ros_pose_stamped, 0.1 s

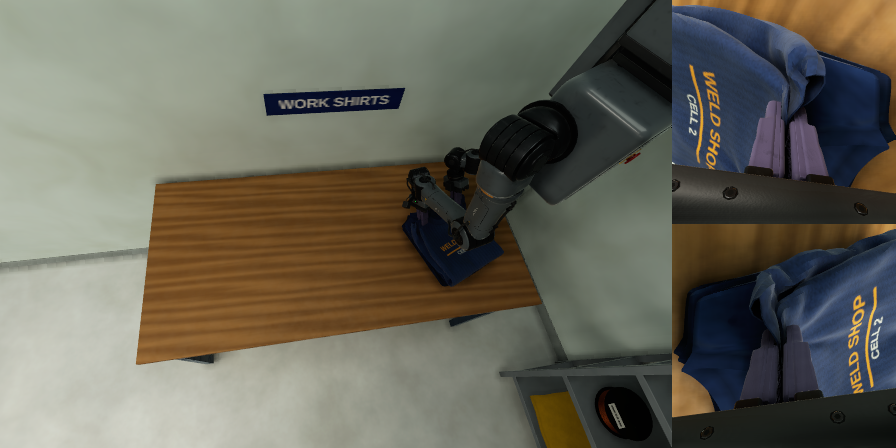R 164 -96 120, -56 0 -83, -83 1 56, 7. L 164 92 120, -56 0 -83, 83 0 -56, 8. Base. Camera -101 795 1271, 34 -29 -89, -53 -85 8
right_pose: {position: {x: 0.1640, y: -0.0963, z: 0.1199}, orientation: {x: 0.675, y: -0.679, z: -0.205, w: 0.205}}
right_gripper: {position: 0.0075}
left_pose: {position: {x: 0.1640, y: 0.0920, z: 0.1204}, orientation: {x: -0.678, y: -0.676, z: 0.206, w: 0.205}}
left_gripper: {position: 0.0078}
base: {forward: 0.0000, left: 0.0000, turn_left: 0.000}

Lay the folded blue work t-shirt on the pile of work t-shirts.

right_pose: {position: {x: 0.1711, y: -0.0965, z: 0.1121}, orientation: {x: 0.669, y: -0.673, z: -0.223, w: 0.223}}
right_gripper: {position: 0.0077}
left_pose: {position: {x: 0.1700, y: 0.0913, z: 0.1115}, orientation: {x: -0.672, y: -0.670, z: 0.223, w: 0.225}}
left_gripper: {position: 0.0084}
base: {forward: 0.0001, left: 0.0000, turn_left: 0.000}
